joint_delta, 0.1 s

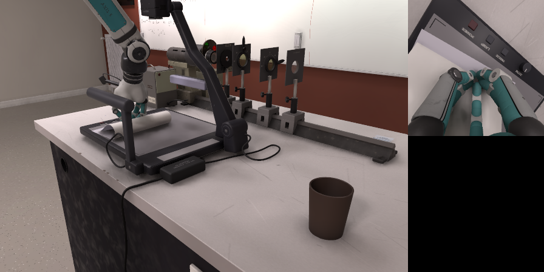R joints 35 56 86 32 40 2, 608 -285 55, 24 24 -94, 47 -87 -11, 10, tips 0 -13 147, 13 -4 147, 8 11 147, -6 11 145, -12 -5 145. Torso joints 871. Camera -420 -603 379, 94 6 -35, 6 -100 -2

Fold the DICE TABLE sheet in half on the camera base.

R506501501501499497490t500505500i495501500m496495499r499498501l502502501
